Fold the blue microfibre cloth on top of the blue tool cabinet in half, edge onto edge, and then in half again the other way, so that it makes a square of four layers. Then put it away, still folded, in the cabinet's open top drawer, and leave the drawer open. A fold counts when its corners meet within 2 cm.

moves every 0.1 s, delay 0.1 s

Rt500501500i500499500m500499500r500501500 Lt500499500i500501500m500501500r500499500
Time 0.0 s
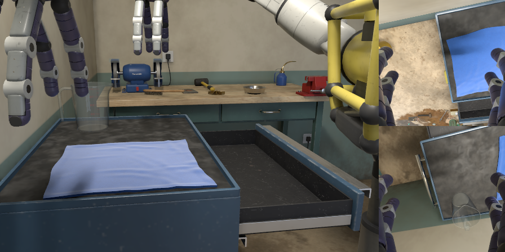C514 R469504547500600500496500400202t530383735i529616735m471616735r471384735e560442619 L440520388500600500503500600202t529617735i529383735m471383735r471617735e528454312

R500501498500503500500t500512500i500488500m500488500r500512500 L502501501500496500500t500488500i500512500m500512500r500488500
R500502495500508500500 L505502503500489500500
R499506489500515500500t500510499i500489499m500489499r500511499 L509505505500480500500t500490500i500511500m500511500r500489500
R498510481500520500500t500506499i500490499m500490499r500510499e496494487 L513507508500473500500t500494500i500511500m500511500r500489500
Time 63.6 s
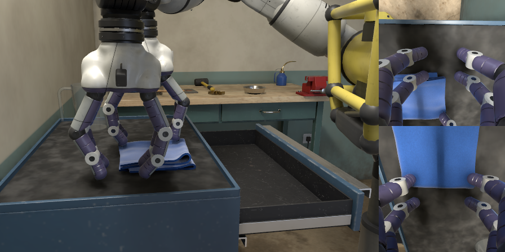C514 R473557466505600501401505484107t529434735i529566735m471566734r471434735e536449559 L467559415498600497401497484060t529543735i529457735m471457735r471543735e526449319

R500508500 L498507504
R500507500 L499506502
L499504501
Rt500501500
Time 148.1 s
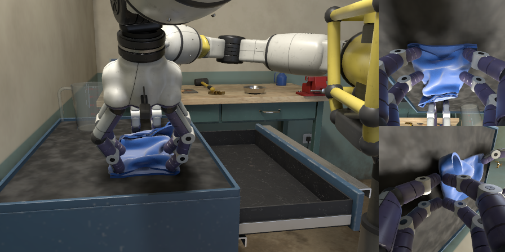C514 R469558491512570430511429431002t530486734i529513734m471511732r471490733e544508631 L476559430495593536401500485085t529555734i529445734m471445735r471555735e536466296

Lt501500500
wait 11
R500501502501500500500
R500503504502500500500
R500504504502500501500
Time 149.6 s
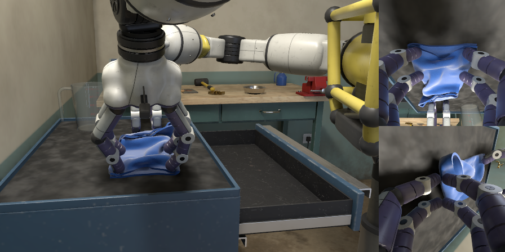C514 R469559492512571431511430430002t530486734i529513734m471511732r471490733e544508632 L476559430495593536401500486085t530555734i529445734m471445735r471555735e536466296

R500504504502500501500r500511495 Lt499500500
R499502503502500500500t500504497i500491495m500495497r500505497
R499500502t500495500i500503499m500506501r500493501
Rt500489501i500512500m500514502r500485502 Li500498501
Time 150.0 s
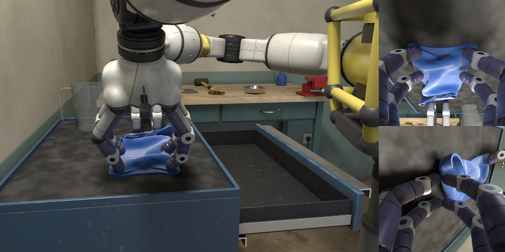C514 R469560493511573432512431428003t530485733i529513733m471512732r471489732e544507632 L476559430495593536401500485085t529555734i529445734m471445735r471555735e536466296

Rt500489501i500513501m500514502r500485502
Rt500493501r500490501 Lt501500501
Ri500504501r500494501
Rr500495501
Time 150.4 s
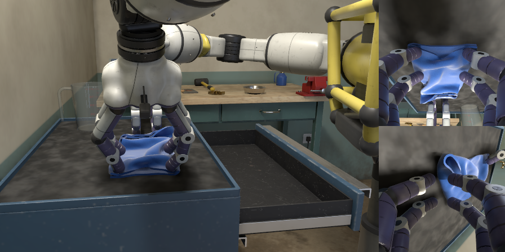C514 R469560493511573433512432428026t530474734i529526735m471525734r471477734e544507632 L476559430495593536401500485085t529555735i529445735m471445735r471555735e536466296

Rt500496500i500503500m500504500r500491501
R499501502r500490501
R499501504t500492501i500506500m500506501r500487502 Lt501501500
R499501505t500492501m500504500r500486502
R499501505t500490501i500506500m500506500r500484501e502497502 Lt500501499
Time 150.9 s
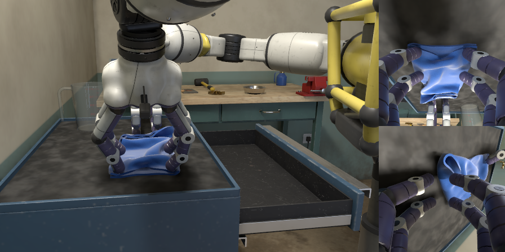C514 R469559494511573433512432428034t530471734i529530735m471530735r471472734e545507632 L476559430495593536401500486085t530555735i529445735m471445735r471555735e536466296

R499502505t500490501r500484501 Li500498500e501500498
R499502506t500488501i500506500m500506500r500483501
R499503506t500488501m500505500r500483501 Li500498500
R499503506t500488501i500505500m500505500r500485501
